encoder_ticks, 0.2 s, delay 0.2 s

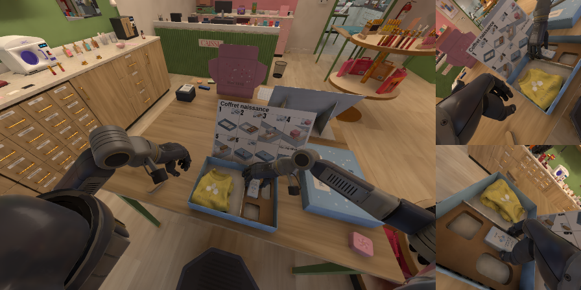R joints 44 69 -98 91 96 -56 -49, 437 -67 39, 0 1 -100, 3 100 1, 40, tips 17 28 126, 23 83 128, 1 82 129, -13 107 120, -25 82 104. L joints 81 59 -67 139 70 -92 18, 339 209 193, 0 0 -100, -90 44 0, 15, tips 15 -32 125, 21 -62 125, 4 -62 126, -13 -62 122, -28 -64 109. Torso joints 578. Base. Head 14 48. Camera 109 20 618, 65 17 -74, 25 -97 0
2554,2836,936,3085,3146,1413,1489,40,17,28,126,23,83,128,1,82,129,-13,107,120,-25,82,104,2975,2725,1281,3625,2846,1001,2254,15,15,-32,125,21,-62,125,4,-62,126,-13,-62,122,-28,-64,109,578,0,0,2048,2211,2589

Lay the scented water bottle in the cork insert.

2551,2839,938,3085,3146,1409,1493,49,16,22,126,23,88,128,1,88,130,-13,109,120,-25,81,104,2974,2725,1282,3625,2847,1001,2254,15,15,-32,125,21,-61,126,4,-61,126,-13,-62,122,-28,-64,109,577,0,0,2048,2211,2589
